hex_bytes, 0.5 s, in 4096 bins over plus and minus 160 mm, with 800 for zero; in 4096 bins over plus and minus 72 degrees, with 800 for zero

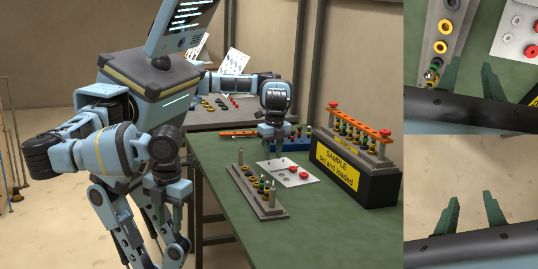R -80 550 844, 0 100 1, 85 0 -53, 38. L 253 595 1348, 0 100 0, 93 0 36, 35. Base. Camera 731, 0 36 93, 100 0 0

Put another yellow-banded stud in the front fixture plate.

800800800800800800A72BCEC8681E7F97FC707AF0800800800
